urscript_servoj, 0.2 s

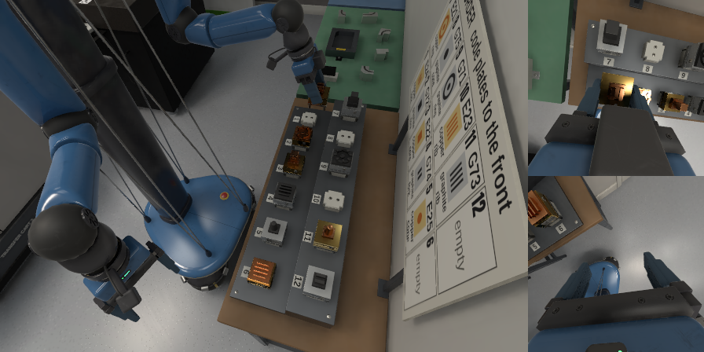R joints 41 -10 119 5 -98 155, 342 -416 132, 20 -5 -98, -25 -97 0, 94. L joints -2 -3 111 -2 -84 6, 503 210 142, 41 2 -91, 7 -100 0, 53. Torso joints 831. Base. Camera 622 -439 685, -25 50 -83, 93 36 -7
servoj([0.7158, -0.1687, 2.0714, 0.0922, -1.7146, 2.7005]) # right
rq_move(0) # right
servoj([-0.0358, -0.0534, 1.9433, -0.0395, -1.4685, 0.0984]) # left
rq_move(112) # left
set_torso([0.831])
set_base([0.000, 0.000, 0.0000])

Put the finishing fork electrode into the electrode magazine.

servoj([0.7166, -0.1686, 2.0699, 0.0922, -1.7131, 2.6997]) # right
servoj([0.0124, -0.1311, 1.9150, -0.0237, -1.3601, 0.0548]) # left
rq_move(139) # left
set_base([0.000, 0.000, -0.0003])
